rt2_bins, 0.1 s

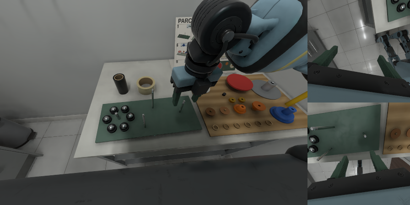R 403 -127 167, 0 0 -100, 15 -99 0, 60. L 304 408 260, 0 0 -100, -48 -88 0, 110. Base. Head -5 54. Camera 206 -6 440, 58 -5 -81, -8 -100 0

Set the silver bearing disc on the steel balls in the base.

0 130 111 126 129 128 119 117 128 128 128 128 128 128 0 128 128 128 128 128
